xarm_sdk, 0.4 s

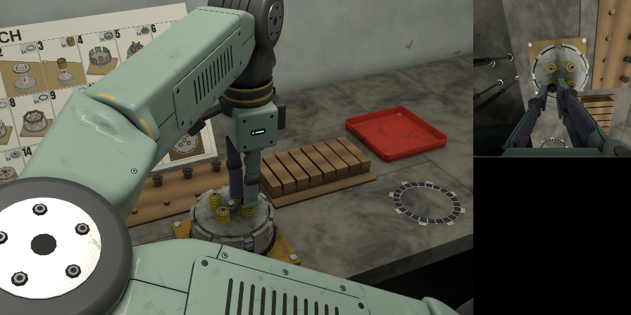R 615 13 119, 0 0 -100, 97 -23 0, 15. Base. Camera 167 286 538, 71 -41 -57, -51 -86 -3
arm.set_servo_cartesian([614.5, 13.1, 118.9, 179.8, -0.1, 76.7])
arm.set_gripper_position(110)
base.move(0.0, 0.0, 0.0)

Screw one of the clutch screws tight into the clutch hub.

arm.set_servo_cartesian([614.9, 14.0, 115.1, 179.8, 0.1, 80.0])
arm.set_gripper_position(53)
base.move(-0.1, 0.0, 0.0)
